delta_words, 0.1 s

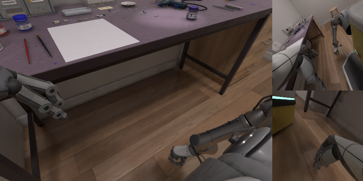R 227 862 314, -6 98 -16, -93 0 36, 0, tips 18 42 122, 19 58 124, 7 47 75, -11 44 67. L -168 187 102, 0 100 0, -62 0 -79, 104, tips 9 10 133, 25 -112 135, 6 -113 135, -11 -113 131. Camera 930, 0 68 74, 100 0 0

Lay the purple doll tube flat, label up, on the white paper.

R right 1 up 17 away 2 tipaway 0t500502499i500499498m500500501r500500500 L right 0
